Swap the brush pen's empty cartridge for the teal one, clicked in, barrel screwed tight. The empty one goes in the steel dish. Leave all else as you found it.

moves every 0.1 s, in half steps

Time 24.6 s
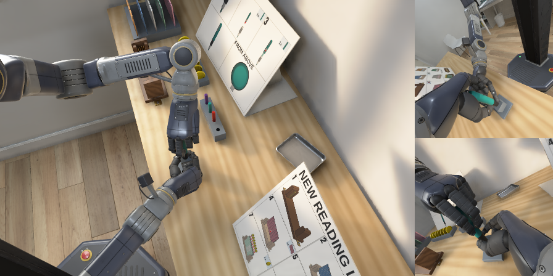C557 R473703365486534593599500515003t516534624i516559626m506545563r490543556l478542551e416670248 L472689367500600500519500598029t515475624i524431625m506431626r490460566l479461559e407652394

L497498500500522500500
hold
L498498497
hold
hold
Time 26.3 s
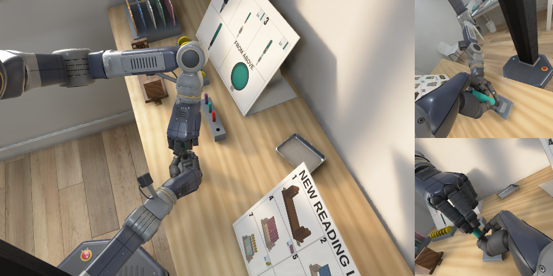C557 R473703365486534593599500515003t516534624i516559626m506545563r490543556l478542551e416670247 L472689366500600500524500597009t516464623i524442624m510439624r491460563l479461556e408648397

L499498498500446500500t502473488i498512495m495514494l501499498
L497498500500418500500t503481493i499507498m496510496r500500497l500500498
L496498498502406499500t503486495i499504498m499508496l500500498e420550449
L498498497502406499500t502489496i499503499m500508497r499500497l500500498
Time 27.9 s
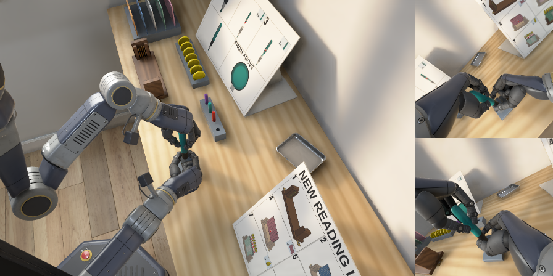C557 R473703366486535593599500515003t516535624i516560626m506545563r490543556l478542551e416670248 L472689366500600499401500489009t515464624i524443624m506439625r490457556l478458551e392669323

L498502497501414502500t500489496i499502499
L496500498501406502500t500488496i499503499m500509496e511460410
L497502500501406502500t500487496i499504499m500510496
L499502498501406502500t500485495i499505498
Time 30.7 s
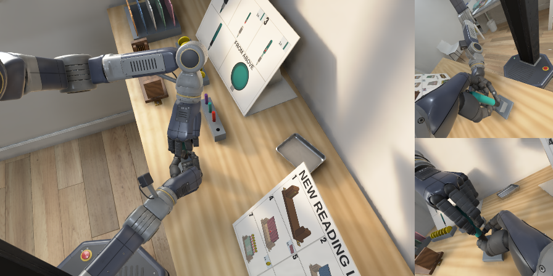C557 R473703365486534593599500515003t516534624i516560626m506545563r490543556l478542551e416670248 L473689366500600500527500596030t515476624i524432625m506431625r490459566l478461560e409650395

hold
L499500498
hold
hold
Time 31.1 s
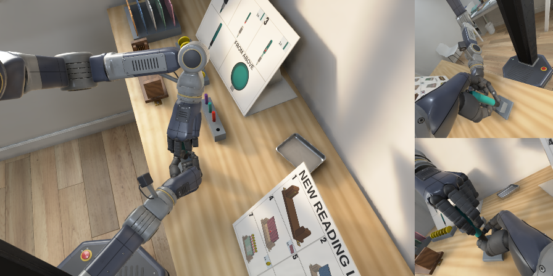C557 R473703365486534593599500515003t516534624i516560626m506545563r490543556l478542551e416670248 L473689366499600500528501596030t515476624i524432625m506431625r490459566l478461560e410649395

Le499492508
L497498500502500499500t500493500i500504500m500507500
Lt500490500m500509500
Lt500496500i500504500m500504500
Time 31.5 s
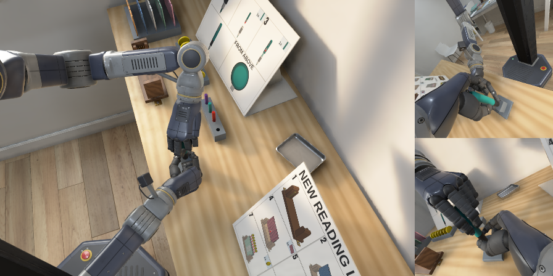C557 R473703365486534593599500515003t516534624i516560626m506545563r490543556l478542551e416670248 L472689366500600500528500596020t515470624i524435625m506437625r490459566l478461560e409648397

Lt500496500i500505500m500504500
Lt500497500m501500500
Lt500495498i499502499m500503499
Lt502477491i498510496m499511495r500500498l501500498
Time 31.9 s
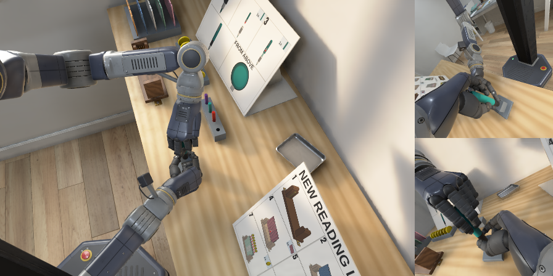C557 R473703365486534593599500515003t516534624i516560626m506545563r490543556l478542551e416670248 L472689366500600500528500596014t515467624i524439625m507438625r490459566l478461560e409648397

Lt504464482i497517493m498519490r500500497
L499498498500494500500t504465482m499520489l501500497
L499498498500484500500t504468484m500519490r500500497
L498498497500462500500t501478490i498509497m501517492r500500497l501500497
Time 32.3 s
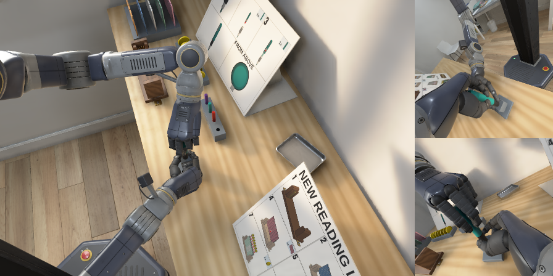C557 R473703365486534593599500515003t516534624i516560626m506545563r490543556l478542551e416670247 L473689366500600500523500597006t517462623i523443624m504439625r490459563l479461557e408649396

L498498497500432500500t499484494i499506498m501512495r500500497e443534477
L498498497500414500500t498487495i499505498m504512495r500500497l500500498
L499498498502408499500t497489496i499504498m502509496r500499497l500500498
L499498498502406499500t497490496i499503499m501509496l500500498
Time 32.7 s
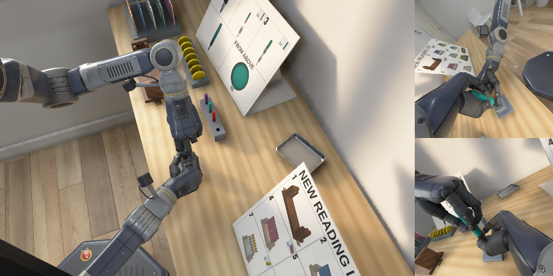C557 R473703365486535593599500515003t516535624i516560626m506545563r490543556l478542551e416670248 L472689366500600500464500593007t517463623i523443624m505439625r490459559l479460554e394659387

L498498497500404500500r500499497l500499498
L498498497500410500500t498488495m500512494e458546392
L498500497500420500500t499485494i499504498m500514493r500499498l500499499
L499500498502426499500t499483493i499505498m500515493l500499499
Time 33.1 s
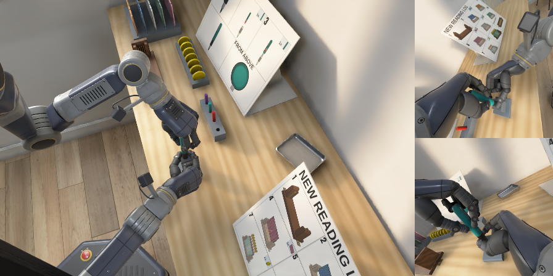C557 R473703366486535593599500515003t516535624i516560626m506545563r490543556l478542551e416670248 L472689366500600499413501550008t516463623i523443624m505439625r490458557l479459552e384669363

L502498499503436500500t500480492i499506498m500515493r499499499
L502496499501448502500t500478491i498506498m500516492l500499499e549504347
Rt503528488 L498498497501454502500i498506498e537490378
L495500496501454502500t499480492i499504498m500514493r500499500e509486418
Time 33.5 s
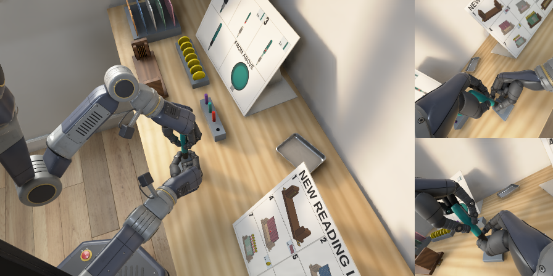C557 R473703366486534593599500515003t516535624i516560626m506545563r490543556l478542551e416670248 L473689366500600499400500508008t516464623i523444624m507439625r490458556l478458551e392671330

L494500499501440502500t499482493i499503499m499512495e486484441
L494500499501422502500t498487496i499501500m499510496e477482442
L496500498501410502500t498491497i499499500m499509496
L496502498501406502500t499490497m500510496
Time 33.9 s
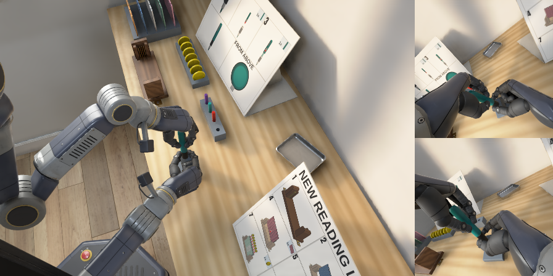C557 R472703366486535593599500515003t516535624i516560626m506545563r490543556l478542551e416670248 L472689366500600499412499453009t514464623i523444624m506438625r490457556l478458551e390666316

L497502500501404502500t500489496i500501500m500512495e532460419
L499500498503406500500t500488496i500501500
L500500500503428500500t500495498m500505498
L498500501501456502500t500501500i500499500m499500500
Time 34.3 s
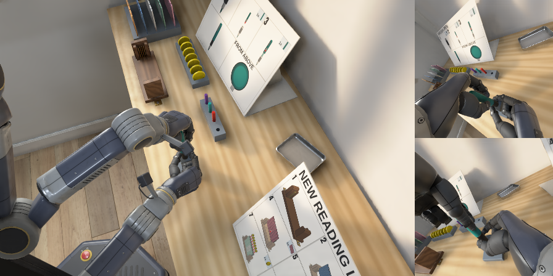C557 R472703366486535593599500515003t516534624i516560626m506545563r490543556l478542551e416670248 L473689366501600499458500409009t515465624i523444624m507438625r490457556l478458551e398658300

L497500502501482502500t500501500i500497500m499498500
L497500500501504502500t500502500i500496500m500497500
L496502498500538500500t500503500i500495500m500496500
L496502498500572500500t500507500i500492501m500495500r500501502l500501501
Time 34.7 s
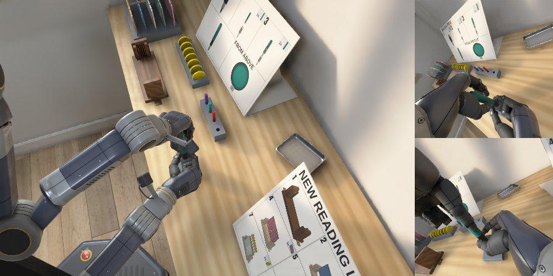C557 R472703365486535593599500515003t516534624i516560626m506545563r490543556l478542551e416670248 L473689366500600500455500411016t515468624i523440624m506435625r490457556l478458551e397658301

L497498500500590500500t500508500i500491501m500496500r500500504l501502505
L500496500500596500500i500494501r500501504l500501504
L500496500499596498500t500502501r500502506l501502504
L499496498499596498500r500502505l501501505e493532595
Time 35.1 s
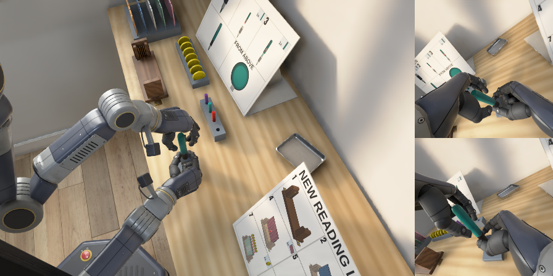C557 R472703365486534593599500515003t516534624i516560626m506545563r490543556l478542551e416670248 L472689366499600500408499461030t515476624i523432625m506431625r490458561l478460555e389668319

L500496497499598498500t500499500r500500503
L499498498499598498500r500500502l500500502
L496500498499596498500r500500502l500500501
L496500498498596501500e499492657
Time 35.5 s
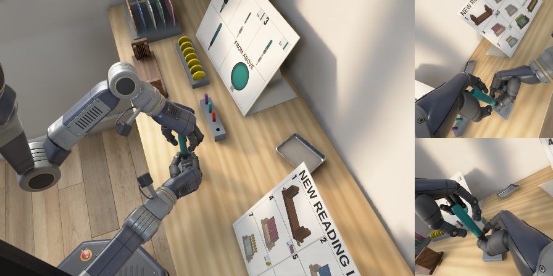C557 R473703365486534593599500515003t516534624i516560626m506545563r490543556l478542551e416670248 L473689366500600501405500532029t515475624i523431625m506431625r490459565l479461559e389672345

L496498498498596501500
L496498498497596500500
L498498497497596500500
L499498498499596498500e552450608
